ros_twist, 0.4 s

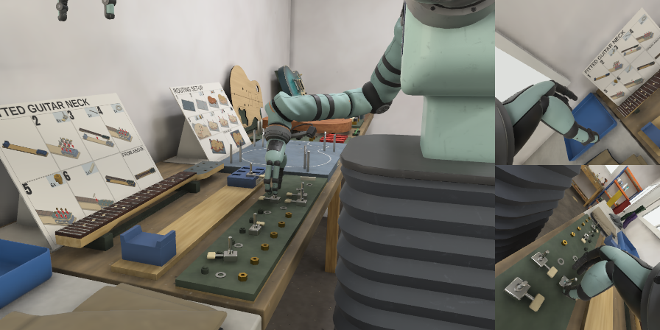R 332 -152 38, 0 0 -100, 1 100 0, 33, tips 12 17 104, 18 62 105, 4 62 105. L 509 254 400, 0 0 -100, -100 0 0, 47, tips 13 2 104, 12 -80 105, 5 -36 62. Base. Camera 77 774 329, 32 -92 -24, -94 -33 0

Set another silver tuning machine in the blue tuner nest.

right_twist: {linear: {x: 0.000, y: -0.001, z: -0.007}, angular: {x: 0.00, y: 0.00, z: 0.00}}
right_gripper: {position: 0.032}
right_thumb: {thumb_x: 0.000, thumb_y: 0.000, thumb_z: 0.000}
right_index: {index_x: 0.000, index_y: -0.003, index_z: 0.000}
right_middle: {middle_x: 0.000, middle_y: 0.000, middle_z: 0.000}
left_twist: {linear: {x: 0.000, y: 0.000, z: 0.000}, angular: {x: 0.00, y: 0.00, z: 0.00}}
left_gripper: {position: 0.047}
left_thumb: {thumb_x: 0.000, thumb_y: 0.000, thumb_z: 0.000}
left_index: {index_x: 0.000, index_y: 0.000, index_z: 0.000}
left_middle: {middle_x: 0.000, middle_y: 0.000, middle_z: 0.000}
cmd_vel: {linear: {x: 0.000, y: 0.000}, angular: {z: 0.000}}
